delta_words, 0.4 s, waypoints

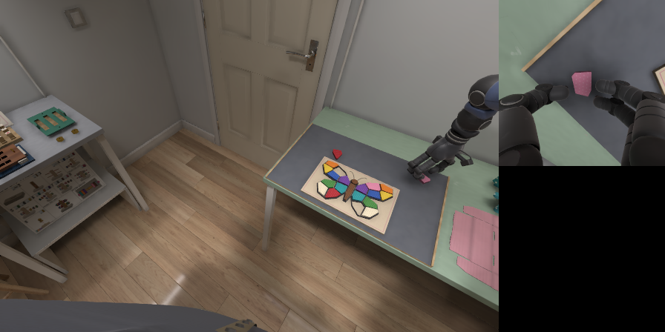R 670 685 568, 0 100 1, -97 0 -23, 40, tips 0 -32 159, 15 30 160, -15 31 160. Camera 717, 0 75 67, 100 1 0

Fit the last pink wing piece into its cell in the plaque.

R left 1 down 2 away 1 tipaway 0 close 1t500501500i500500500m500499500
